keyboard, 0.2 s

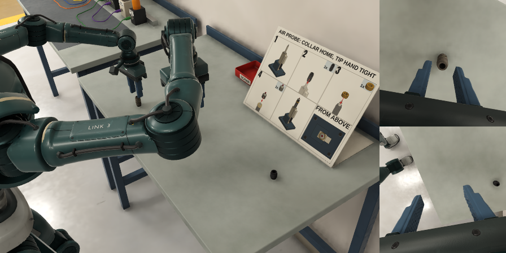R -47 589 820, 0 100 0, 89 0 45, 66. L -255 787 1211, 0 100 0, -66 0 75, 37. Base. Camera 850, -4 62 78, 100 7 0

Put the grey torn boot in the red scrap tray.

L> f10 x2
